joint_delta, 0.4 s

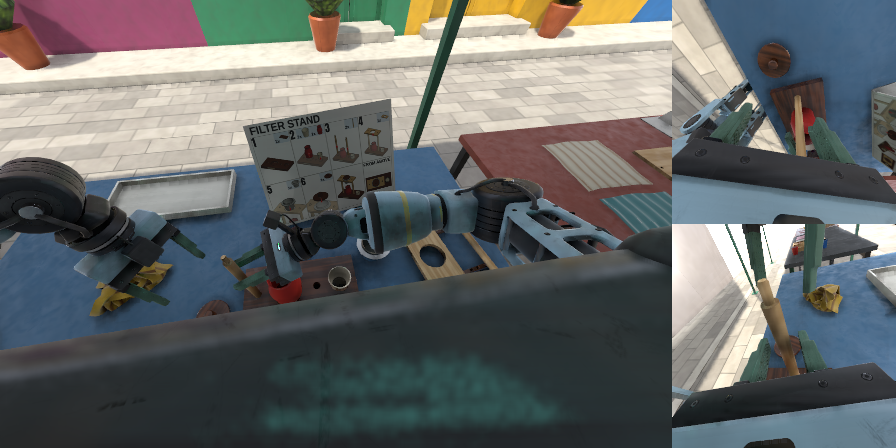R joints 79 20 -95 104 110 -18 130, 330 154 159, -17 93 -33, 98 18 0, 40. L joints 110 69 -100 130 -79 76 119, 326 248 201, -13 -24 -96, 87 -50 1, 85. Torso joints 485. Base. Camera 127 -11 595, 56 -9 -83, -16 -99 0

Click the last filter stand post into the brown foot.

R512616541569552412426495 L496499497498498498498500 T501 B500500500
